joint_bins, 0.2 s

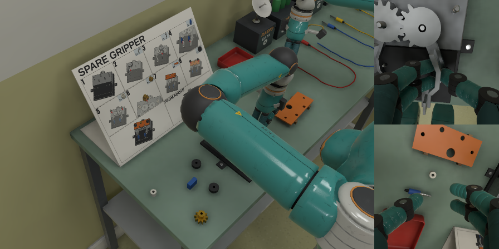R joints 74 71 -49 98 99 -94 -71, 471 -263 138, -9 18 -98, -42 89 20, 32, tips 0 -25 145, 12 24 147, -12 24 147. L joints 105 27 -85 99 -89 81 4, 389 -46 78, 1 5 -100, 1 -100 -5, 2, tips 0 11 144, 12 -8 146, -12 -7 146. Torso joints 461. Base. Camera 43 638 915, 45 -48 -75, -71 -71 3

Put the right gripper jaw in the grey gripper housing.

128 128 128 128 128 128 128 66 128 128 128 128 128 128 128 128 128 126 127 127 127 126 127 128 0 128 128 128 128 128 128 128 128 128 128 128 128 128
